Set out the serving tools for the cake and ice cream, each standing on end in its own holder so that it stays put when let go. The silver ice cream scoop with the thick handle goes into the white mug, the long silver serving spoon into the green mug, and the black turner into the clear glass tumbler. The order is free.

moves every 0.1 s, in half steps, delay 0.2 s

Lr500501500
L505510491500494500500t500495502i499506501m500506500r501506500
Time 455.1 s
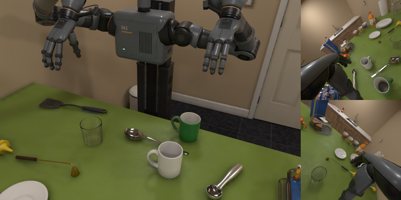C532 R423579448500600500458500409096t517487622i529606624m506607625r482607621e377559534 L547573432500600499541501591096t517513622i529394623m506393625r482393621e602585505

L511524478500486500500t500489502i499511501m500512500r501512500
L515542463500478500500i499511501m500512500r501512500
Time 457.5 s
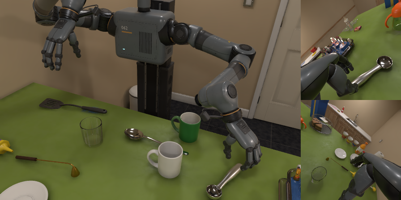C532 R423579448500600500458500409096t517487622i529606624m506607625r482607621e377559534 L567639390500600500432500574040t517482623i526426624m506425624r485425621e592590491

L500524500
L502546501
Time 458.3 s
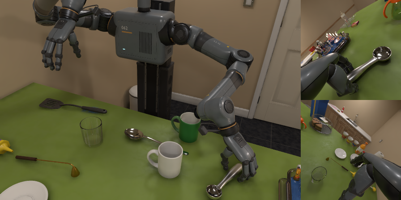C532 R423579448500600500458500409096t517487622i529606624m506607625r482607621e377559534 L567653390500600500433501574040t517482623i526426624m506425624r485425621e591596491

Lt500501501m500500501
Li500499501
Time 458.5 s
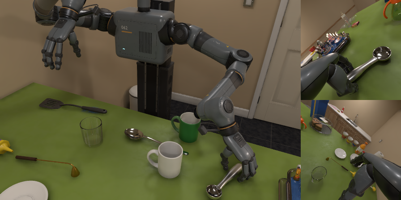C532 R423579449500600500458500409096t517487622i529606624m506607625r482607621e377559534 L567653391500600499433501574040t517481623i526426624m506425624r485425621e591597491

hold
L499508502i500498500
L500498500t500498500i500503500m500503500r500503500
L500498500t500495500i499506500m500505500r500505500
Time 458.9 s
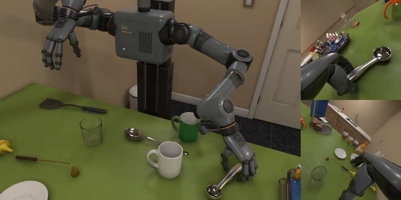C532 R423579449500600500458500409096t517487622i529606624m506607625r482607621e377559534 L567652391500600499433501574039t517481624i526426625m506425625r485425621e591597491

L500498500m500505500r500505500
Lt500495500i499507500m500505500r500505500
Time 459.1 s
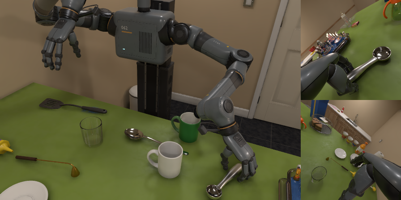C532 R423579449500600500458500409096t517487622i529606624m506607625r482607621e377559534 L567652391500600500433500574039t517481624i526426625m506425625r485426621e591596491

Lt500496500i499507500m500505500r500505500
Lt500495500i499507500m500505500r500505500
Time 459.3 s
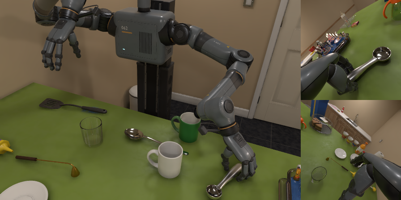C532 R423579448500600500458500409096t517487622i529606624m506607625r482607621e377559534 L567652390500600500433500574032t517477624i526430625m506429625r485429621e591596491

Lt499500500i500502500m500505500r500505500
Li500501499m500506500r500505500
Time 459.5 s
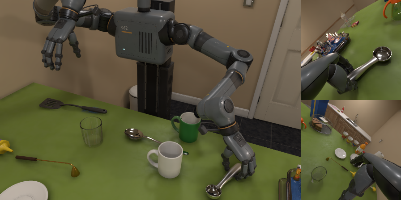C532 R423579448500600500458500409096t517487622i529606624m506607625r482607621e377559534 L567652391500600500433500574026t517475624i525434625m506432625r486432621e591596491

Lt501492498i499507498m500502499r501507500
Lt502478494i499513496m500503498
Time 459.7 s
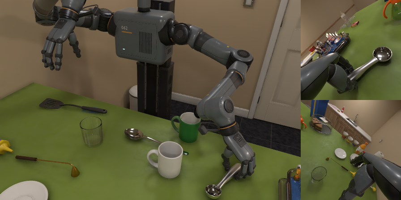C532 R423579448500600500458500409096t517487622i529606624m506607625r482607621e377559534 L567652390500600500433500574024t517476624i525435626m506434625r486435621e591596491

Lt504467489i498518494m500506497r500504498
Lt503465487i498520493m500507497r500506498
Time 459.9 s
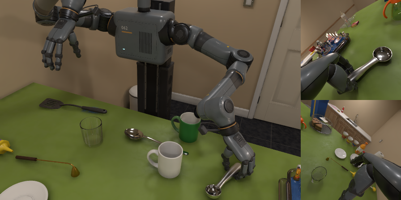C532 R423579448500600500458500409096t517487622i529606624m506607625r482607621e377559534 L567652391500600500433500574024t517477624i525436625m506436625r486438621e591596491

L500494500m500508497
L500476500r500505498
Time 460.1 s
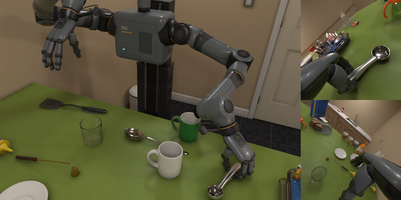C532 R423579448500600500458500409096t517487622i529606624m506607625r482607621e377559534 L567652391500600500433500574021t517474624i525437625m506436624r486439622e591596491

L499454502i498520492r500506498e507470498
L496434501501502498500e506464495
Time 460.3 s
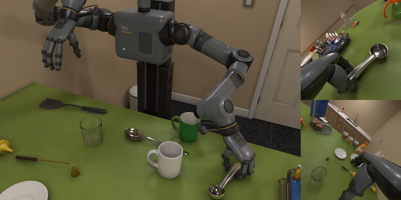C532 R423579448500600500458500409096t517487622i529606624m506607625r482607621e377559534 L567652391500600500433500574019t518473623i525438625m506436624r486438622e591596491

L491422502502506492500
L484414499505514485500
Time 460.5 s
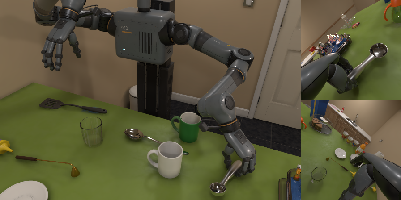C532 R423579448500600500458500409096t517487622i529606624m506607625r482607621e377559534 L567648391500600500433500574019t518472623i525438625m506437624r486438621e592593491

L475410499505520476500
L473408498506522473500
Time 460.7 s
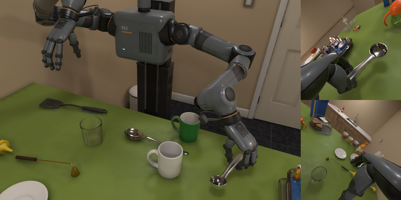C532 R423579448500600500458500409096t517487622i529606624m506607625r482607621e378559534 L566639391503600501434501575019t518472623i525438625m506437624r486438621e592590490

L471410500508522473500
L471416500509522471500
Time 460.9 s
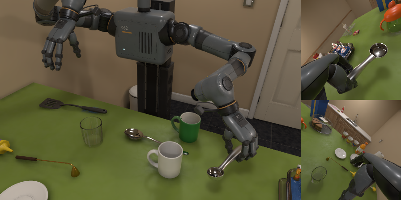C532 R423579448500600500458500409096t517487622i529606624m506607625r482607621e378559534 L564630390511599502440505580019t518473623i525438625m506437624r486438621e591587488

L471422500507522471500
L469430499506522473500
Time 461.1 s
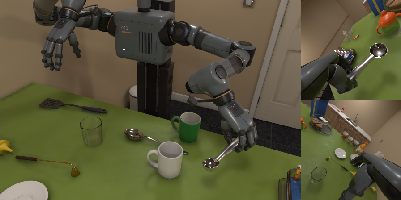C532 R423579448500600500458500409096t517487622i529606624m506607625r482607621e377559534 L561620390522598504447509584019t518473623i525438625m506437624r486438621e589584485

L468438501508524473500
L468446501509524471500
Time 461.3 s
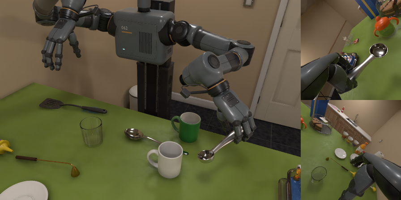C532 R423579448500600500458500409096t517487622i529606624m506607625r482607621e378559534 L559611390533594504456512589019t518473623i525438625m506437624r486438621e586583482

L466454500507522471500
L465464500506522473500
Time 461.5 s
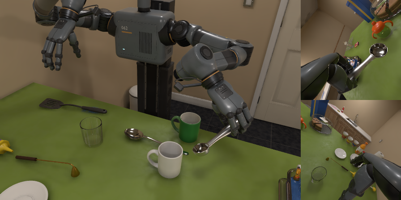C532 R423579448500600500458500409096t517487622i529606624m506607625r482607621e378559534 L555603390546589503467513594019t518473623i525438625m506437624r486438621e583581479

L465474500506522473500
L465482500506524473500
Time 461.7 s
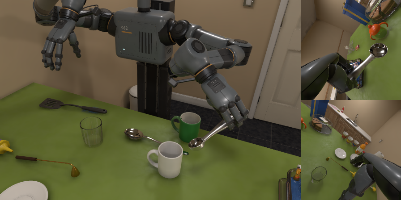C532 R423579448500600500458500409096t517487622i529606624m506607625r482607621e378559534 L552599390553585502474514596019t518473623i525438625m506437624r486438621e581580477

L465490500508522473500
L462496501508522473500
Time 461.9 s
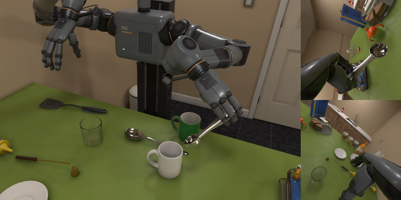C532 R423579448500600500458500409096t517487622i529606624m506607625r482607621e378559534 L548595390564577498486513598019t518473623i525438625m506437624r486438621e578580475

L460500501507524471500
L462502501507524471500
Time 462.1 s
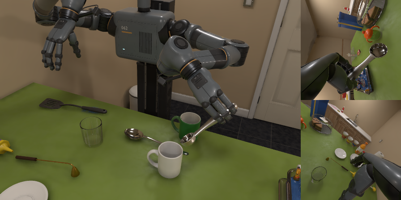C532 R423579448500600500458500409096t517487622i529606624m506607625r482607621e378559534 L545594389570572496494512599019t518473623i525438625m506437624r486438621e577580474

L462504501506522473500
L464504502505520475500
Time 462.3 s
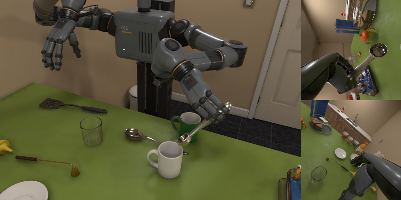C532 R423579448500600500458500409096t517487622i529606624m506607625r482607621e378559534 L541594389577564491504509600019t518472623i525438625m506437624r486438621e575580472

L466502500507520475500
L475502501506516481500t502469488m500507497
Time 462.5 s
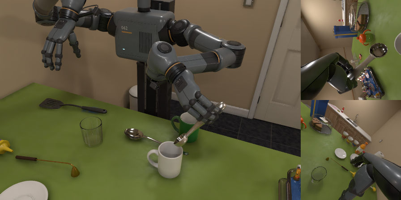C532 R423579448500600500458500409096t517487622i529606624m506607625r482607621e378559534 L537594389582555486513506599019t518472623i525438625m506437624r486438621e573580471

L483500501503512488500
L491500502502506494500
